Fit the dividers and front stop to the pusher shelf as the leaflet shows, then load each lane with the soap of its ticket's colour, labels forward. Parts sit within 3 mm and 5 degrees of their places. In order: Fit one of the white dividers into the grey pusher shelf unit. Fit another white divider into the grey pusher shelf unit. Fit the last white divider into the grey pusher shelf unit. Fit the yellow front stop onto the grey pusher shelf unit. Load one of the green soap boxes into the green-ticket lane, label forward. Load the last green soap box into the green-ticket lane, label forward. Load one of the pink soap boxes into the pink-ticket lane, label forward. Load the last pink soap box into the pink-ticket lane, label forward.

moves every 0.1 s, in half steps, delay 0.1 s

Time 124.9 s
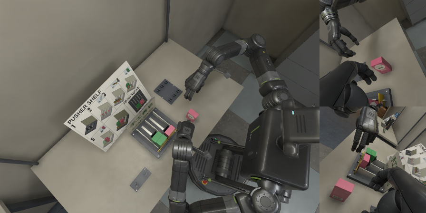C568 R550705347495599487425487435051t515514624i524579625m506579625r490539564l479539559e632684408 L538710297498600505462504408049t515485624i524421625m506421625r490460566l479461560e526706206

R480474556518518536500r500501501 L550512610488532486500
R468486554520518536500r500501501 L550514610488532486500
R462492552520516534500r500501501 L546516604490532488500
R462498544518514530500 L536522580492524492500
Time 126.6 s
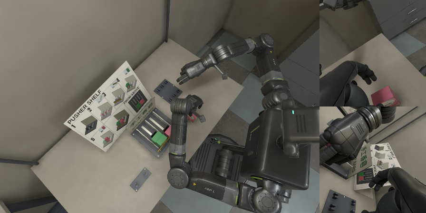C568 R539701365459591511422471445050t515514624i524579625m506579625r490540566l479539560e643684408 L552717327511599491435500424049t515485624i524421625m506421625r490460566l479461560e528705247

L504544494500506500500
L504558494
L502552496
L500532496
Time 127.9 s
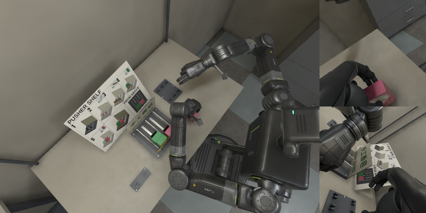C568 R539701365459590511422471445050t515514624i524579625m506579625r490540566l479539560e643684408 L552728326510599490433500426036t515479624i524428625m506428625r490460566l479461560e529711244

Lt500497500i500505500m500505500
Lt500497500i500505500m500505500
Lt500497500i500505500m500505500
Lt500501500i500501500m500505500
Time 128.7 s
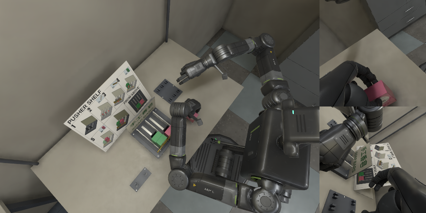C568 R539701365459591511422471445050t515514624i524579625m506579625r490540566l479539560e643684408 L552728326510599490433500426025t515475624i524435625m506435625r490460564l479460558e529711244

L500452478502484500500i497518494m499516493r500500497l501500498
L500460466502470500500l501499498
L500478454504462500500m500517493r500500497l501499498e486502434
L498486450504458500500i498519493r500500497l500500498
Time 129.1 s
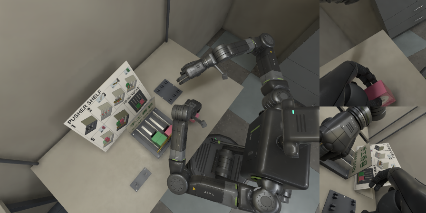C568 R539701365459590511422471445050t515514624i524579625m506579625r490540566l479539560e643684408 L552721322511599493444501417024t515474624i523435625m505435625r490460561l479460555e528709241

L498486450504458500500
L498486452504458500500m499517492r500499497l500500498
L500484454504458500500
L500486452504458500500
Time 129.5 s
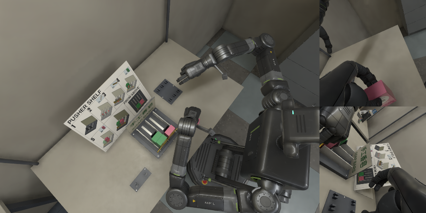C568 R539701365459590511422471445050t515514624i524579625m506579625r490540566l479539560e643684408 L552719314512599499468503405024t515474624i523435625m507435625r491460558l479460553e526710227

L498486452504458500500r499499499l500499499
L498486452502460500500
L496484454502458500500
L492484458504458500500t503466486r500498499l500499499
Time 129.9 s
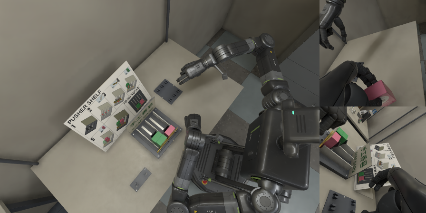C568 R539701365459590511422471445050t515514624i524579625m506579625r490540566l479539560e643684408 L551717305512599505495506400024t515474624i523435625m507435625r490459557l478459552e526710215

L484486462504458500500
L476486468504458500500
L468484472504458500500
L464484476504458500500
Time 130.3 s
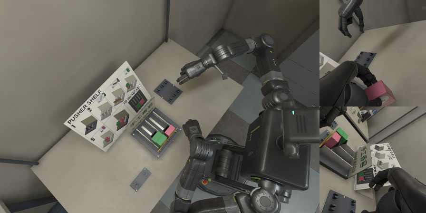C568 R539701365459590511422471445050t515514624i524579625m506579625r490540566l479539560e643684408 L548714299510599511523508403024t515474624i523435625m507435625r490457556l478458551e527709207

L464484478502460500500
L464484478502460500500
L464484478504460500500
L462484478504458500500
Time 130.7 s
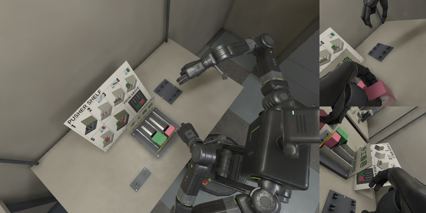C568 R539701365459591511422471445050t515514624i524579625m506579625r490540566l479539560e643684408 L540712295506599515548510413024t515474624i523435625m507435625r490457556l478458551e527707202

L462484478504458502500
L462484478504458502500
L464496486502464502500
L464514500502476500500
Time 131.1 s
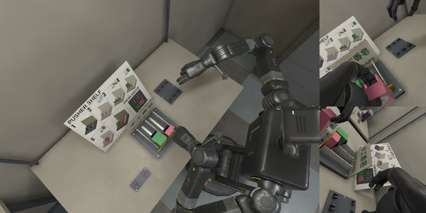C568 R539701365459591511422471445050t515514624i524579625m506579625r490540566l479539560e643684408 L532709292501598519570513430024t515474624i523435625m507435625r490457556l478458551e527705200

L472522510500488500500
R502498498
hold
L502498498
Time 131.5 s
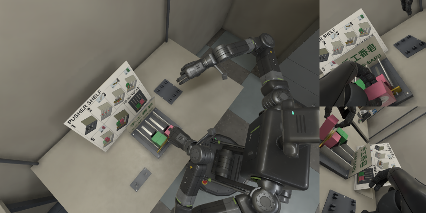C568 R538701365459591511422471445050t515514624i524579625m506579625r490540566l479539560e643684408 L528712293500598519576512436024t515474624i523435625m507435625r490457556l478458551e527706201

hold
L498498500
L484498512502500502500
L470498526
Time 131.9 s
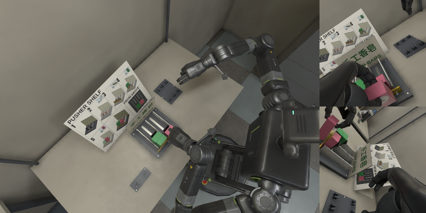C568 R539701365459590511422471445050t515514624i524579625m506579625r490540566l479539560e643684408 L527712293500598519575513436024t515474624i523435625m507435625r490457556l478458551e527706201

L458500538504498502500
L456500540504498502500
L464514532
L478526518500500500500
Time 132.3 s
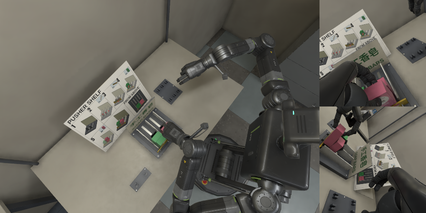C568 R539701365459590511422471445050t515514624i524579625m506579625r490540566l479539560e643684408 L520713300499598520576514436024t514474624i523435625m507435625r490457556l478458551e526707205

L490526506496500496500
L498512500494500492500
L502504498494500492500
L504502498492500490500t503466487i499518494
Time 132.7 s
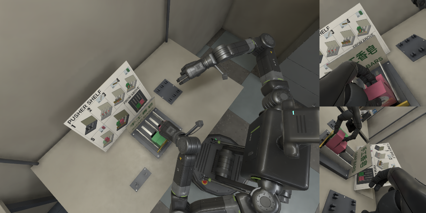C568 R539701365459591511422471445050t515514624i524579625m506579625r490540566l479539560e643684408 L518717302503598517576509436024t514474624i523435625m507435625r490457556l478458551e526708207

L502502498492498492500
L502500498494500492500e496486508
L500498496496500496500
hold
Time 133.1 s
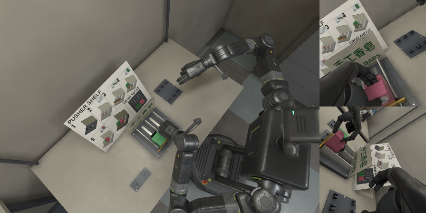C568 R539701365459590511422471445050t515514624i524579625m506579625r490540566l479539560e643684408 L518718302509599512577501436024t514474624i525436625m507435625r490457556l478458551e526707210

hold
L502498498
hold
Lt502482495i498509497m499509496
L502496498t500501500i500501500m500501500
Li500499500m500499500
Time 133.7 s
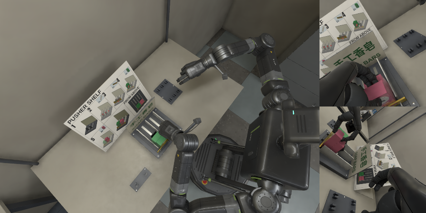C568 R539701365459591511422471445050t515514624i524579625m506579625r490540566l479539560e643684408 L518718301509599512577501436024t515475624i525435625m507435625r490457556l478458551e525706209

L500494498t500501500i500498500m500498500
L500482498t500501500i500497500m500497500
L502464498i500497500m500497500
L504454496t500506500i500493500m500493500r500500503l501502502
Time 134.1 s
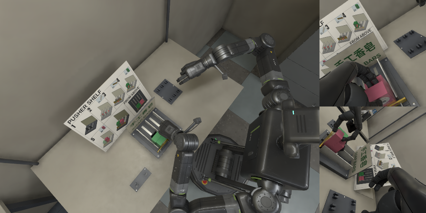C568 R539701365459591511422471445050t515514624i524579625m506579625r490540566l479539560e643684408 L518716302509599512577501436030t514478624i525433626m507432625r490457556l478458551e525706210

L510458492502500498500t500504500i499494500r500501504l500501503
L522472484504500496500t501502500r500503505l501502506
L538484476508502492500r500502506l500501504
L540506474508502492500r500500504
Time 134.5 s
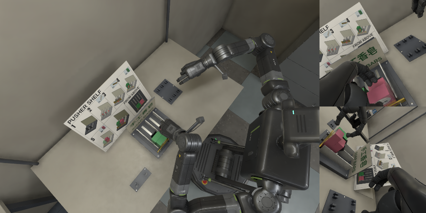C568 R539701365459590511422471445050t515514624i524579625m506579625r490540566l479539560e643684408 L521709300510599513577501436040t515481624i524426626m507426625r490459561l479460555e524702210

L524526482r500499503l500500502
L510538492r500500502
L502538498
L500530498r500501501l500500501
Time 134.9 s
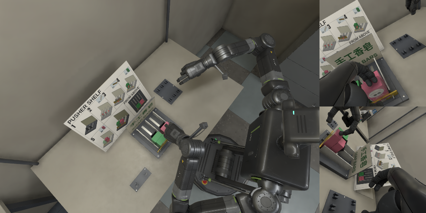C568 R539701365459590511422471445050t515514624i524579625m506579625r490540566l479539560e643684408 L525714298513598516576500435039t515481624i524426626m507426625r490459565l478460558e526706206

L500526498r500500501
L498516500
L496508502l501500501
L496504502m499499501
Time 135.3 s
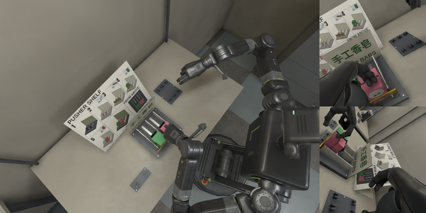C568 R539701365459590511422471445050t515514624i524579625m506579625r490540566l479539560e643684408 L525718298513598517576501435039t515481624i524426626m507427625r490460566l478460559e527709205

Ll501501501
L500504498
hold
Lm499498501
L502498496t500503500i500497499m499494501
L506474492t500508500i500491500m499487501
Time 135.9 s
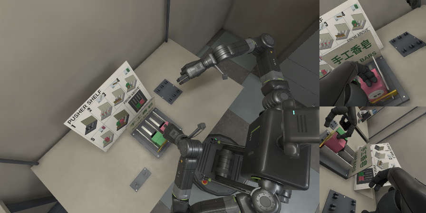C568 R539701365459590511422471445050t515514624i524579625m506579625r490540566l479539560e643684408 L524718299513598517576501435039t515481624i524426626m506427625r490459566l479461560e527709205

L516446484t500510500i500490500m499484501
L534418468m500490500
L552406450m501499500
L560404440e490424476
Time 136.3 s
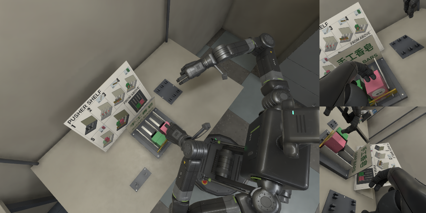C568 R538701365459591511422471445050t515514624i524579625m506579625r490540566l479539560e643684408 L528708295513598516576500435061t515490624i524416625m505412626r490459566l479461560e526705206

L560408440m501503500e496400458
L552420448e502400456
L540438460e506428470
L524464476
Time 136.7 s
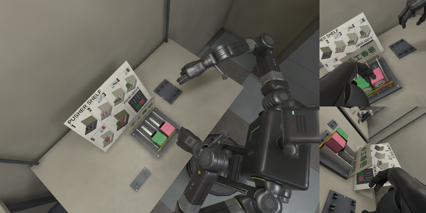C568 R539701365459590511422471445050t515514624i524579625m506579625r490540566l479539560e643684408 L539692285513598516576501435060t515491624i524416625m506415626r490459566l479461560e525688199

L510484490
hold
hold
hold
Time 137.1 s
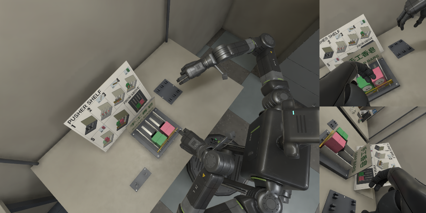C568 R539701365459591511422471445050t515514624i524579625m506579625r490540566l479539560e643684408 L541689283513598516576500435060t515491624i524416625m507415626r490459566l479461560e525684198

hold
hold
hold
hold
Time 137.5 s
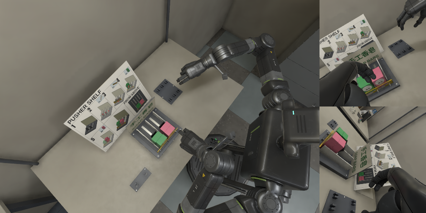C568 R539701365459591511422471445050t515514624i524579625m506579625r490540566l479539560e643684408 L541689283514598516576500435060t515491624i524416625m507415626r490459566l479461560e525684198

hold
hold
hold
hold
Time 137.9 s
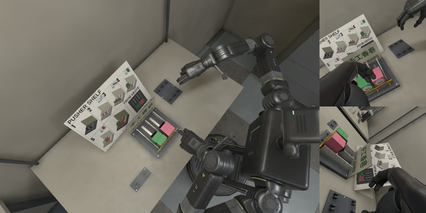C568 R539701365459591511422471445050t515514624i524579625m506579625r490540566l479539560e643684408 L541689283514598516576500435060t515491624i524416625m507415626r490459566l479461560e525684198

done
